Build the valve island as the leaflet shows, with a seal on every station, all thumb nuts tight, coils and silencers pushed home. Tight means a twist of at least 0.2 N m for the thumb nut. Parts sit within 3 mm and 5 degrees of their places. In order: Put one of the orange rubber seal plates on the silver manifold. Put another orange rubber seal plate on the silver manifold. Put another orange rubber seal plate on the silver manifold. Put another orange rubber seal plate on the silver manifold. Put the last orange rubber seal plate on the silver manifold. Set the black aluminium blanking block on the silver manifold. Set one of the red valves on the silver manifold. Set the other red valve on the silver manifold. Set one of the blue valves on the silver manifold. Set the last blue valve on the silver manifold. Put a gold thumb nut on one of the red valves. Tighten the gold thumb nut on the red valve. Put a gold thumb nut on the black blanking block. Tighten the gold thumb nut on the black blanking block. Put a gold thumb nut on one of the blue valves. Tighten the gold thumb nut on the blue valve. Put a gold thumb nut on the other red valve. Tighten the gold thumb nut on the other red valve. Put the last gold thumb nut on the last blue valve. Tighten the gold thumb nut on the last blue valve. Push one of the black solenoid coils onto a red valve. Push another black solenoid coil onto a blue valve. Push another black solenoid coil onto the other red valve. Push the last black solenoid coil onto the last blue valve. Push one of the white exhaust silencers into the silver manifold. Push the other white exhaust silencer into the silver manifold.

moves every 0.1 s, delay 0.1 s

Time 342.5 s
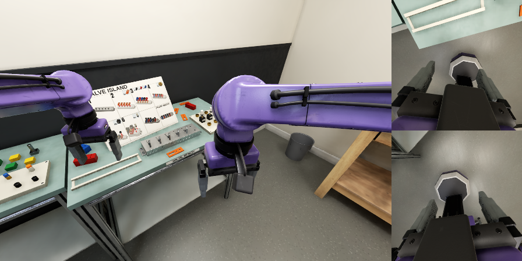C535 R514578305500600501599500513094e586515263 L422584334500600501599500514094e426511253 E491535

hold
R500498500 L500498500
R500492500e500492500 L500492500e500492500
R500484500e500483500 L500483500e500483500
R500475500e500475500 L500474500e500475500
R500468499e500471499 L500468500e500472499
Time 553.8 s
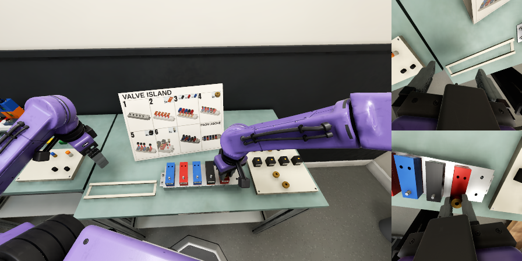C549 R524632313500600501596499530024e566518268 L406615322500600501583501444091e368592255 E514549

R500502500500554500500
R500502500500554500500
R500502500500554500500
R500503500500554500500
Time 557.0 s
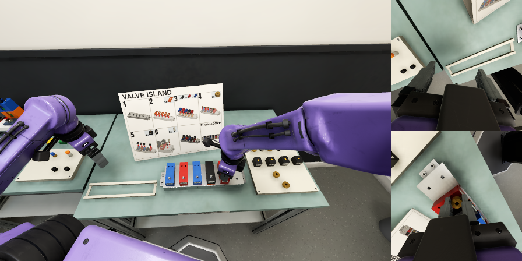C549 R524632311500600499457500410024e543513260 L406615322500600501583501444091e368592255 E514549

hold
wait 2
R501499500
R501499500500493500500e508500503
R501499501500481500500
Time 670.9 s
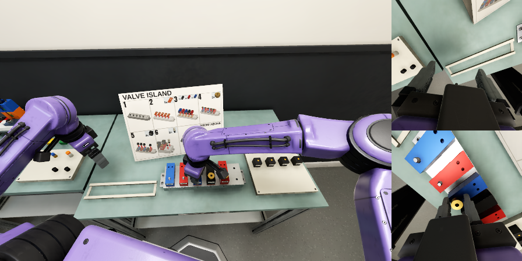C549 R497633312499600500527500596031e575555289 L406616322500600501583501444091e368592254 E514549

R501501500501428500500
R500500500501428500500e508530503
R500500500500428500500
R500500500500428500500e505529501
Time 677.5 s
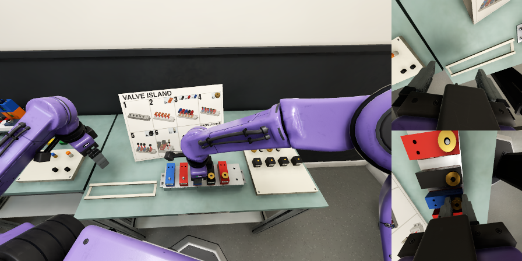C549 R499634310500600499497499400024e549523273 L406616322500600501583501444091e368592254 E514549

hold
hold
hold
hold
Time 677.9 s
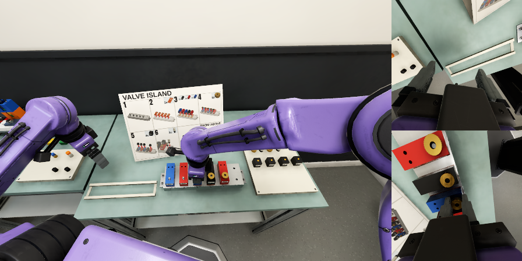C549 R499634310500600499488499401024e548523273 L406616322500600501583501444091e368592254 E514549

hold
hold
R501498500
hold
hold
R500498500500500500515
R500498500500500500508
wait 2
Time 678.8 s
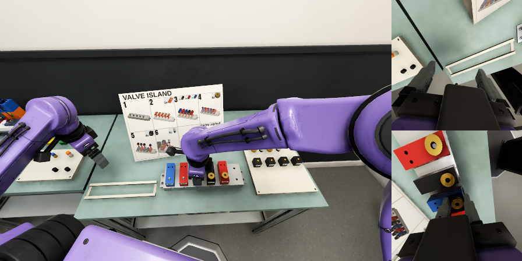C549 R499633310500600499488499401031e548523273 L406616322500600501583501444091e368592254 E514549

R500500500500498500500
R500501500500487500500
R501500500500473500500e513507508
R501500499500455500500
R501500500500442500500e526517516
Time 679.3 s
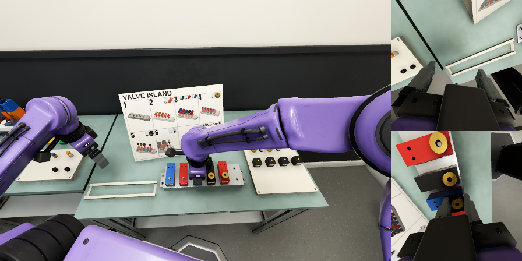C549 R499633310501600499506499400032e551525275 L406616322500600501583501444091e368592254 E514549

R501501500500434500500
R500500500500431500500e529523518
R500500500500431500500
R500499500500430500500e526526516
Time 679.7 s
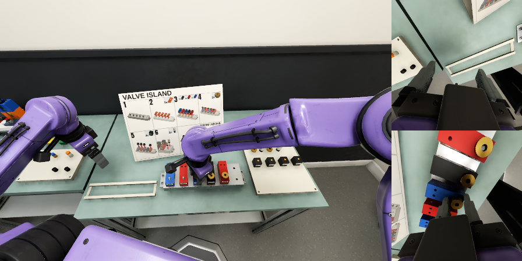C549 R499633311501600500563499422032e558529279 L406616322500600501583501444091e368592254 E514549

R500500500500430500500
R501500501500430500500e524529514
R501500500500430500500
R500500500500430500500e520530511
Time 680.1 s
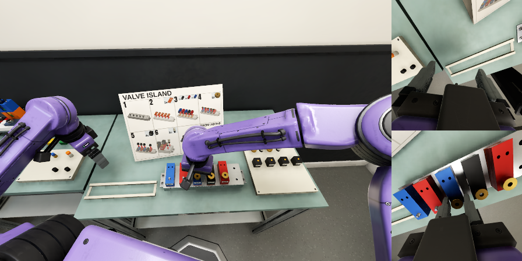C549 R499633312501600500600499499032e568540285 L406616322500600501583501444091e368592254 E514549

R500500500500429500500
R500500500500429500500e516530509
R500500501500430500500
R500501500500430500500e513530507
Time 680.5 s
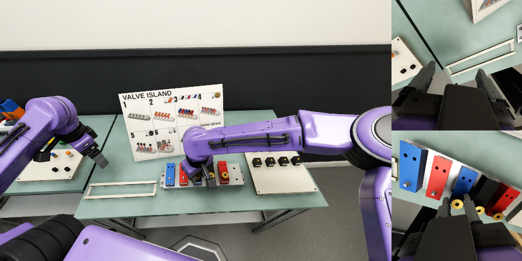C549 R498633312500600501571500571032e573549287 L406616322500600501583501444091e368592254 E514549

R500501501500430500500
R500500500500429500500e511530505
R500500500500429500500
R500500499501429500500e509529503
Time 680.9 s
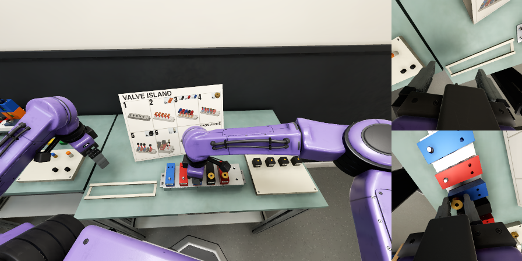C549 R497634311499600500500500600032e576559289 L406617322500600501583501444091e368593254 E514549

R500500499500430500500
R500500499500430500500e506529501
R500500500500430500500
R500500500500429500500e505529500
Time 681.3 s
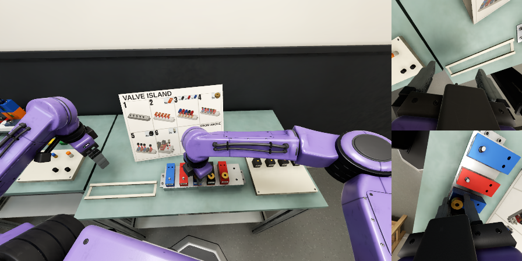C549 R496633310499600500429500571032e578567290 L406616322500600501583501444091e368592254 E514549

R500499501500429500500 Le501498499
R500500500500429500500e502527500
R500500500500430500500
R501502499500430500500e501528498
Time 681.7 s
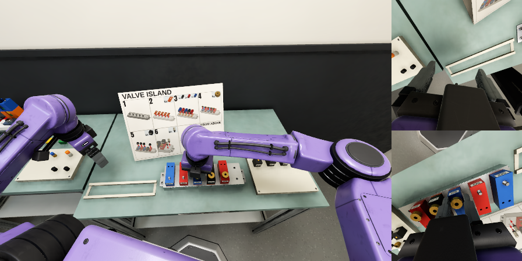C549 R497632310500600499400500499032e579575290 L406616322500600501583501444091e368592254 E514549

R501501500500429500500
R500501500500429500500e499527497
R500500500500429500500
R499500499500429500500e497527496
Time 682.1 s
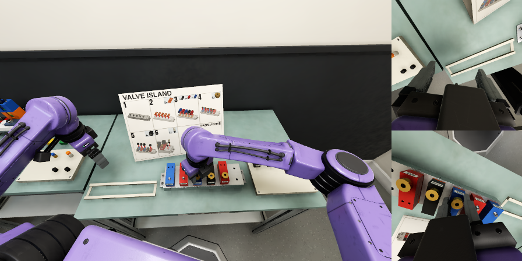C549 R498633310500600499424500436032e579582289 L406616322500600501583501444091e368592254 E514549

R500500500500430500500
R500500500500431500500e495526495
R501500500500441500500
R500500500500453500500
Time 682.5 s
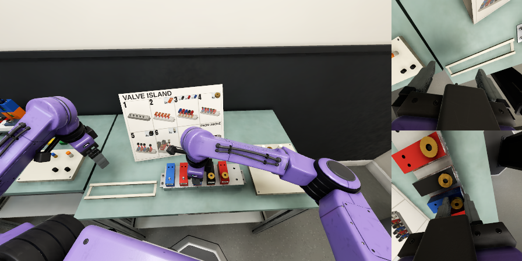C549 R499633310501600499501499400032e577592288 L406617322500600501583501444091e368593254 E514549

R500500500500470500500
R500500500
hold
hold
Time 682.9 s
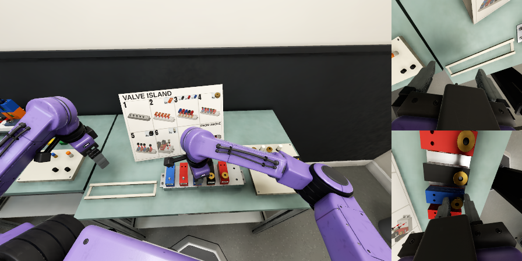C549 R499634311501600500533499406031e577594287 L406617322500600501583501444091e368593254 E514549

hold
R500500500500500500469
hold
hold
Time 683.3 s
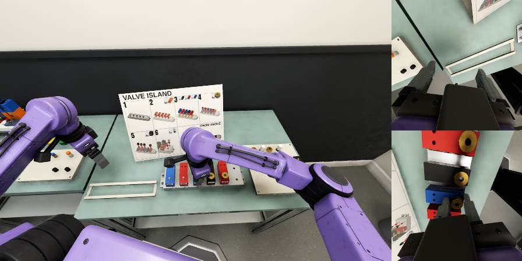C549 R499634310501600500534499406027e577594287 L406617322500600501583501444091e368593254 E514549

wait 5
R500501500
hold
hold
R500501500500513500500e501499500
R500500500500528500500
R500500500500546500500e504487503
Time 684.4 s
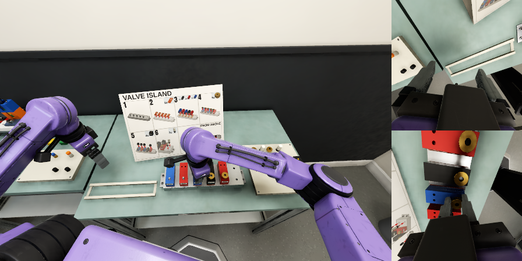C549 R499634311501600500528499404023e577593287 L406617322500600501583501444091e368593254 E514549

R500500500500558500500
R500500500500566500500e505478504
R500500500500569500500
R500500500500570500500e504476503
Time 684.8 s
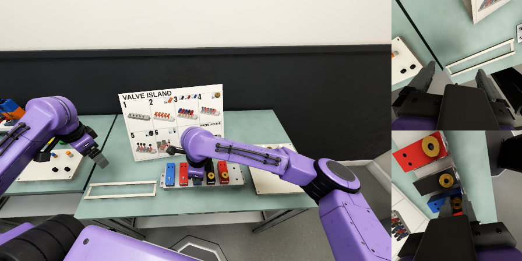C549 R499633310501600499466499406023e578586289 L406616322500600501583501444091e368592254 E514549

R500500500500570500500
R500500500500571500500e502477502
R500500500500571500500
R500500500500571500500e500477501
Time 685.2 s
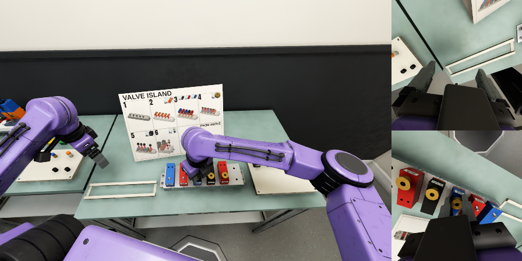C549 R498634310500600499414499449023e579580289 L406617322500600501583501444091e368593254 E514549

R500500500500571500500 Le500501501
R500500500500571500500
R500500500500571500500
R500500500500570500500e496471500
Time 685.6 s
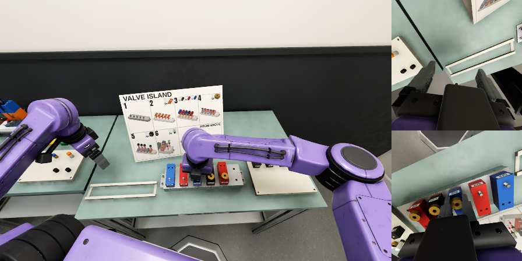C549 R497634310499600500406499535023e579571290 L406617322500600501583501444091e368593254 E514549

R500500500500570500500
R500500500500570500500e494473499
R500500500500571500500
R500500500500571500500e492474497
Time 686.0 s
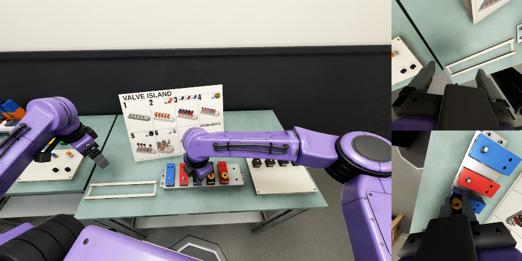C549 R496634311499600500449499586023e578564290 L406617322500600501583501444091e368593254 E514549

R500500500500571500500
R500500500500571500500e490474496
R500500501500571500500
R500500501500571500500e488473494
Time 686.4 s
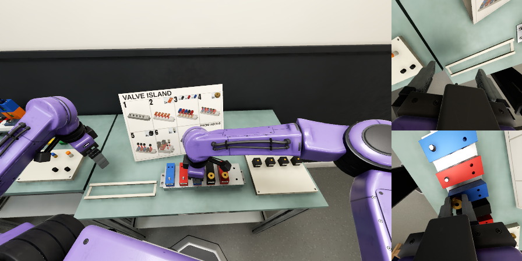C549 R497634312499600501535499594023e574552288 L406616322500600501583501444091e368593254 E514549

R500499501500571500500
R500499501500571500500e485473492
R500499501500570500500
R500499501500570500500e482473491
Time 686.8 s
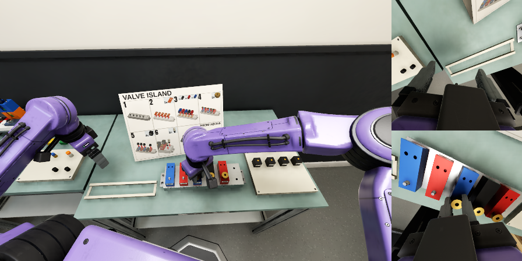C549 R498634312500600501591499541023e570543286 L406616322500600501583501444091e368593254 E514549

R500499501500571500500
R500499501500571500500e479473488
R500499500500571500500
R500499501500571500500e476475485
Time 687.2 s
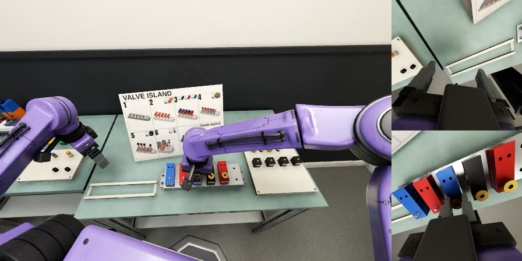C549 R499634312501600500593499464023e563534282 L406617322500600501583501444091e368593254 E514549

R500499501500571500500
R500499501500570499500e473478483
R500499501500569499500
R500498501500560499500
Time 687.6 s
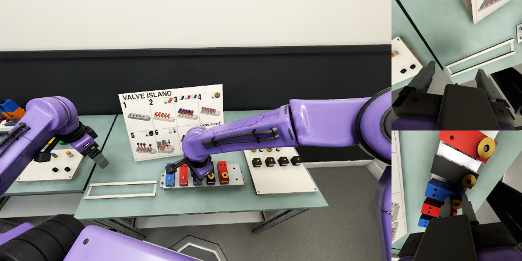C549 R499634311500600499540499408023e554527277 L406616322500600501583501444091e368593254 E514549

R500498501500547499500e480487487
R500498501500530500500
hold
hold
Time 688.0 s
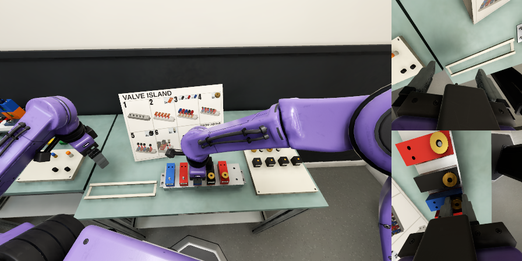C549 R499634310500600499491499400023e549524274 L406616322500600501583501444091e368593254 E514549

hold
hold
hold
R500498501500499500514
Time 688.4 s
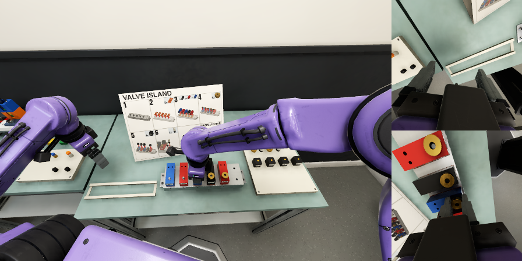C549 R499634310500600499488499401023e549524274 L406616322500600501583501444091e368593254 E514549

R500498501500499500508
hold
hold
R500501499500493500500
